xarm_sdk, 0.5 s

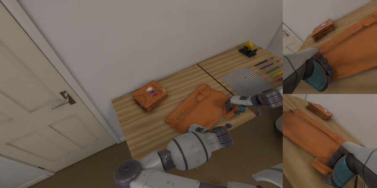R 537 -144 821, 0 0 -100, 91 42 0, 20, tips 22 36 153, 30 76 155, 6 78 154. L 456 172 820, -2 -1 -100, -87 -49 2, 0, tips 22 -54 149, 31 -71 152, 6 -69 150. Base. Camera 168 459 1734, 64 -6 -77, -28 -95 -16
right.set_servo_cartesian([537.5, -143.6, 821.3, 179.9, -0.2, 115.0])
right.set_gripper_position(142)
right.move_thumb(21.7, 36.5, 153.1)
right.move_index(29.6, 75.5, 154.7)
right.move_middle(5.7, 77.9, 154.2)
left.set_servo_cartesian([455.9, 172.5, 820.1, 178.9, 0.0, -60.9])
left.set_gripper_position(0)
left.move_thumb(22.2, -54.2, 149.0)
left.move_index(30.6, -70.6, 152.3)
left.move_middle(5.8, -69.3, 150.2)
base.move(0.0, 0.0, 0.0)

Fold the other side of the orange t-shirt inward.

right.set_servo_cartesian([540.0, -142.6, 819.4, 180.1, -0.2, 115.0])
right.set_gripper_position(23)
right.move_thumb(21.8, 45.1, 153.1)
right.move_index(29.6, 64.6, 154.0)
right.move_middle(5.8, 70.4, 154.2)
left.set_servo_cartesian([458.9, 172.6, 820.1, 178.8, 0.0, -60.9])
left.move_thumb(25.6, -77.6, 138.0)
left.move_index(29.4, -52.0, 145.3)
left.move_middle(6.5, -62.8, 149.1)
base.move(-0.1, 0.0, 0.0)
